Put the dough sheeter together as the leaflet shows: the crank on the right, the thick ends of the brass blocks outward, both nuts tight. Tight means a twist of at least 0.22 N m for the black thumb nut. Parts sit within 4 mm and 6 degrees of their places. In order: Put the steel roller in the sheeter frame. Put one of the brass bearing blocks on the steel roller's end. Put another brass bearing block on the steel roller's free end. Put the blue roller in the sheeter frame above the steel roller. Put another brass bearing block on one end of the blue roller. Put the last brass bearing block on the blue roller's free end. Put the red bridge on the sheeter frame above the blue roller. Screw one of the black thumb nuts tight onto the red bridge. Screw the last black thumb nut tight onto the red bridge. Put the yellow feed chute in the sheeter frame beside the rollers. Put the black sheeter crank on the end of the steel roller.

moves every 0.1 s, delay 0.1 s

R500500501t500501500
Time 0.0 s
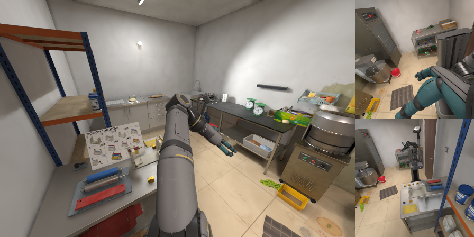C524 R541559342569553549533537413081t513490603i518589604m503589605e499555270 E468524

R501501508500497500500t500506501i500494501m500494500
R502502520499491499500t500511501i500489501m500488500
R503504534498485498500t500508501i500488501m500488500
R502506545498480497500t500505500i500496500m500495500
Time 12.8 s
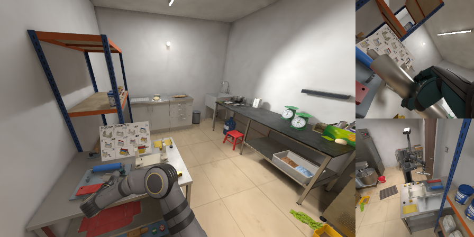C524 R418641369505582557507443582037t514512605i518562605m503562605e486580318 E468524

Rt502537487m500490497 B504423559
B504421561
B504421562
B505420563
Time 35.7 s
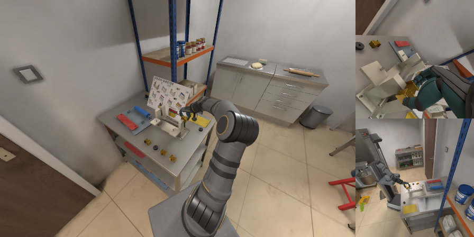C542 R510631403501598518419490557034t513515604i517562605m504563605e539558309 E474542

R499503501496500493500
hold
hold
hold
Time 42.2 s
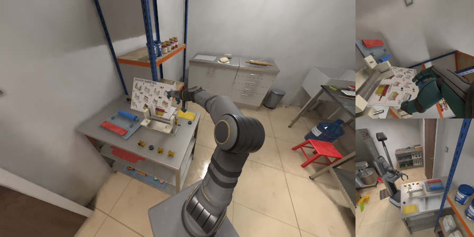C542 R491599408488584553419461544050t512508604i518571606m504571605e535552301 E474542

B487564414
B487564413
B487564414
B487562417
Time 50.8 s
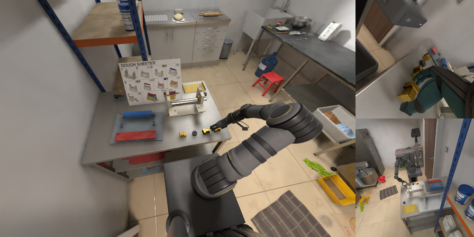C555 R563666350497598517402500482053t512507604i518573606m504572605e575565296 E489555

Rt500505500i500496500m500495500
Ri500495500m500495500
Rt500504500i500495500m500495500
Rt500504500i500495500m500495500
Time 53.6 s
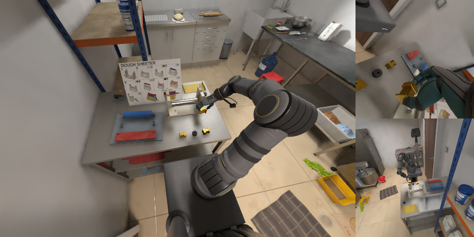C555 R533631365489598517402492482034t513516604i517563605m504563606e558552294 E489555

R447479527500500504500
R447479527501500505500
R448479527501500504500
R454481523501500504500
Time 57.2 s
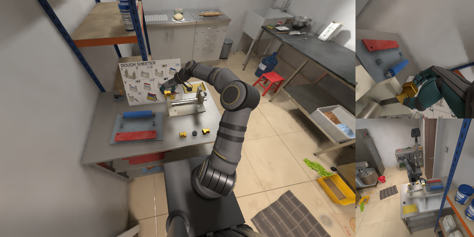C555 R482625390484596523402487483034t512516604i517563605m504563605e544562317 E489555

hold
R500500499501500496500
hold
hold
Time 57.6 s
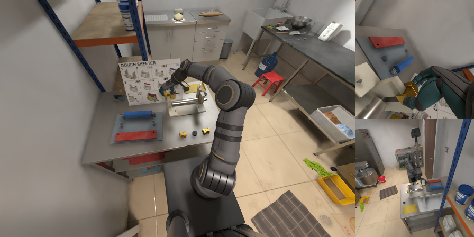C555 R482627390494597525402498483034t512516604i517563605m504563605e541561317 E489555

hold
R500506500
R500514500
R501524499
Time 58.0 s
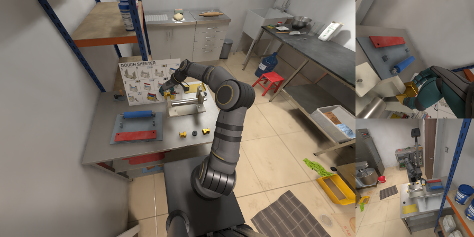C555 R481628390495597525402499483034t512516604i517563605m504563605e540561317 E489555

R501528499
R501530499
R500529499
R500523500
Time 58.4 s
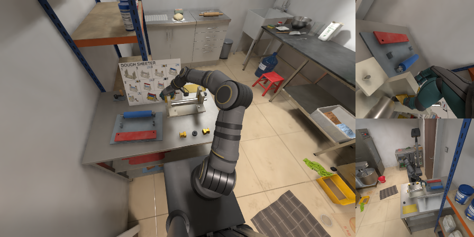C555 R481638390495597525402499483034t512516604i517563605m504563605e541564319 E489555

R501516499
hold
R501503499
hold
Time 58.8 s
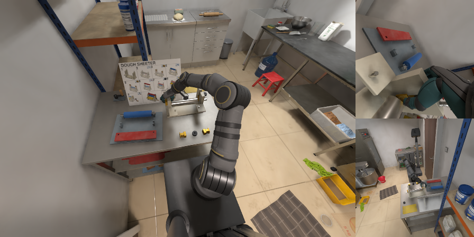C555 R481643390495597525402499483034t512516604i517563605m504563605e542566321 E489555

hold
Rt503527492i500483496m500490497
Rt501509498i500494499m500496499
Rt500499500i500501500m500501500
Rt500499500i500501500m500501500
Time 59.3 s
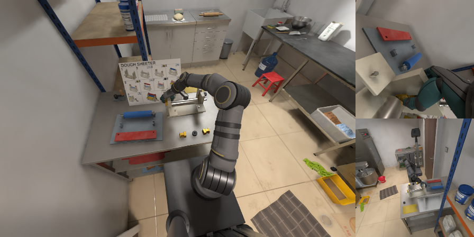C555 R481643390495597525402499483036t512515604i517563605m503564605e542567322 E489555

R501500500t500499500i500502500m500502500
Rt501499500i500502500m500502500
Rt501494500i500506500m500505500
Rt501493500i500507500m500507500
Rt501495500i501504500m500504500
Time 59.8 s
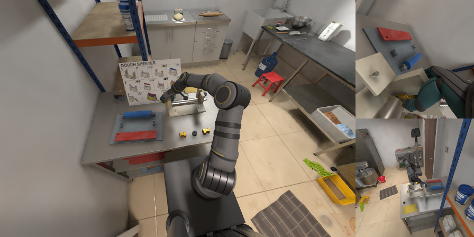C555 R481644390495597525402499483043t512512604i517567605m503567606e542567322 E489555

Rt500499500m500501500
hold
Rt500501500
R500498500
R500489500
R500479500
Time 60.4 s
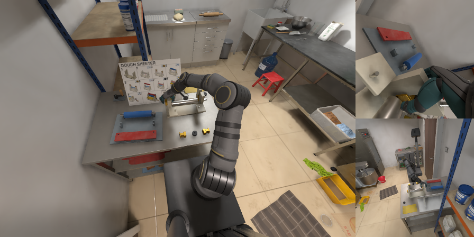C555 R481644390495597525402499483050t512508604i518571605m503571606e542567322 E489555

R501468500
R501462500
R500456500
R498454499500502501500
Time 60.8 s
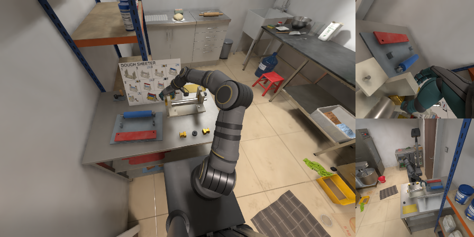C555 R482634390495597525402499483050t512508604i518571605m503571606e541563319 E489555

R492456497500507504500
R486461494500513507500
R480476492499518509500
R477490491499519510500
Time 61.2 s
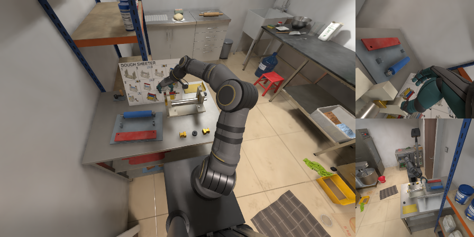C555 R479619389493596525401495490050t512508604i518571605m503571606e540557313 E489555

R477504492500519510500
R479510493500519510500
R483512493500517508500
R485511494500514507500
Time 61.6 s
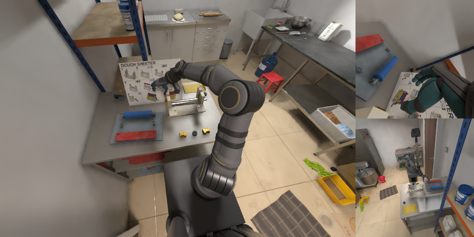C555 R471618386488595527402484513050t512508604i518571605m503571606e539553308 E489555

R483512494500514507500
R480515493500517508500
R477518492500520508500
R476519491500521508500
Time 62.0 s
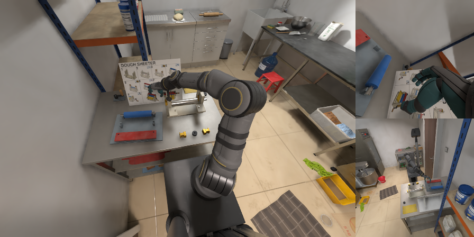C555 R464622384484594529408475531050t512508604i518571605m503571606e539552307 E489555

R476519491500522507500
R476519491499522507500
R475518491499522506500
R475519491499522506500
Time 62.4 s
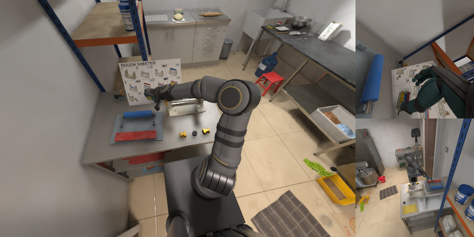C555 R456629381484593533422468554050t512508604i518571605m503571606e538555310 E489555

R474519491499522505500
R474519492499522505500
R475518492498523505500
R475518492498523505500
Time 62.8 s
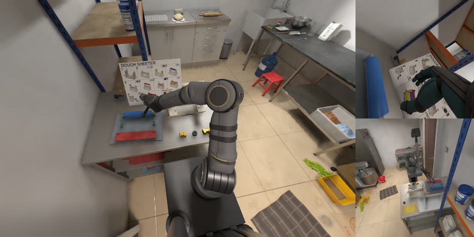C555 R447636378487593535441464573050t512508604i518571605m503571606e531559316 E489555

R475518491498523504500
R475519491498522504500e463527515
R475519491498522504500
R476518492498522504500
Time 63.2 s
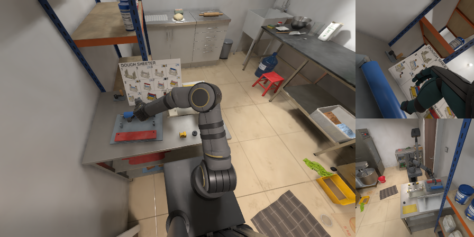C555 R438643375492593535466464587050t512508604i518571605m503571606e519567321 E489555

R479516493498519503500
R484512494499515502500
R491507496499509501500
hold
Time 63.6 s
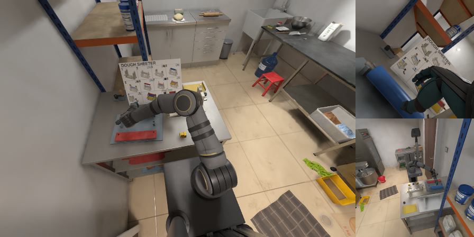C555 R431649372496594534489465593050t512508604i518571605m503571606e507576323 E489555

R500500500
hold
hold
hold
R500507504t500497500i500502500m500503500
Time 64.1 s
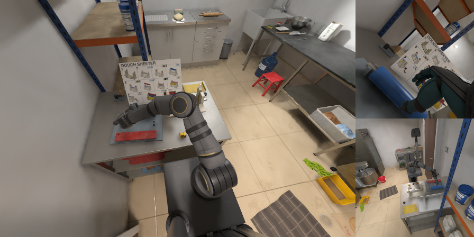C555 R429650371497594534492466594050t512508604i518571605m503571606e504578323 E489555

R499515508t500496500i500503500m500504500
R499525511i500503500
R499527512
R500526510
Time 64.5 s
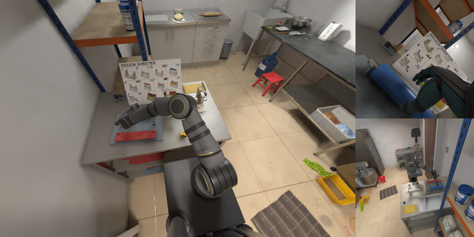C555 R429656374498594534492466594057t512505604i518574606m503574606e503581324 E489555

R500521508
R501513505
hold
hold
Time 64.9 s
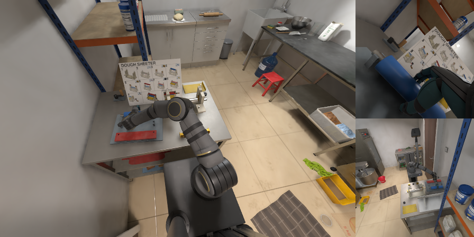C555 R429663377498594534492466594057t512504604i518574606m503575606e501586325 E489555

R501499500
hold
Rt500504500i500498500m500497500
Rt500506500i500496500m500495500
Ri500496500m500495500
Rt500505500i500496500m500495500
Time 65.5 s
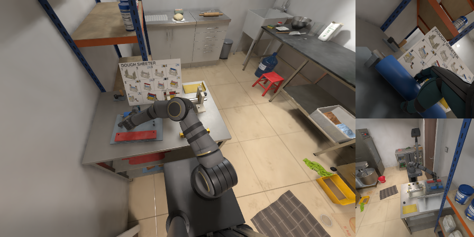C555 R429663377497594534492466594050t512508604i518572606m503571606e501586325 E489555

Rt500505500i500495500m500495500
Ri500495500m500495500
Rt500504500i500495500m500494500
Rt500499500i500498500m500499500
Rt501512499i499492499m500496499
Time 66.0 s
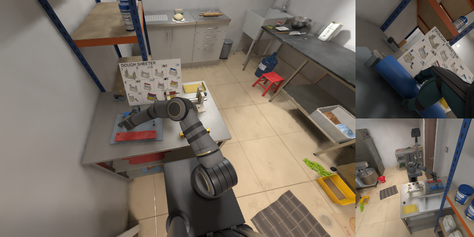C555 R429663377497594534492466594041t512512605i518566606m503566606e501586325 E489555

Rt502526494i499484497m500491497
Rt503535488i499478494m500487496
hold
R501497500t503534488i500476493m501485496
R501489500
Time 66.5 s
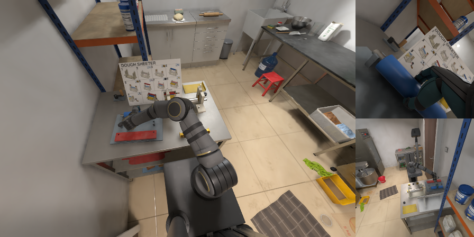C555 R429663377497594534492466594037t512516604i517565605m503565605e501586325 E489555

R501480500
R501472500e507487498
R501470500e508487498
R501478500
